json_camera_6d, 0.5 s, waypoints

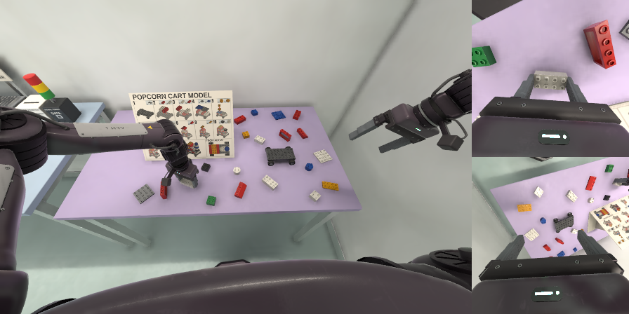R 389 -43 501, -35 40 85, -92 -29 -25, 110. L -202 103 730, 0 60 80, -92 -30 23, 63. Base. Camera 665, 0 -60 -80
{"right": {"position": [0.389, -0.043, 0.501], "rotation": [-0.152, 0.870, -0.469, -0.923, -0.294, -0.247], "gripper": 0.110}, "left": {"position": [-0.202, 0.103, 0.730], "rotation": [-0.381, 0.740, -0.554, -0.924, -0.302, 0.233], "gripper": 0.063}, "base": [0.000, 0.000, 0.000]}

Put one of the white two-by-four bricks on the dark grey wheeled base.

{"right": {"position": [0.291, 0.001, 0.588], "rotation": [0.155, 0.883, -0.443, -0.823, -0.133, -0.552], "gripper": 0.110}, "left": {"position": [-0.202, 0.103, 0.730], "rotation": [-0.381, 0.741, -0.553, -0.924, -0.302, 0.233], "gripper": 0.050}, "base": [0.000, 0.000, 0.000]}
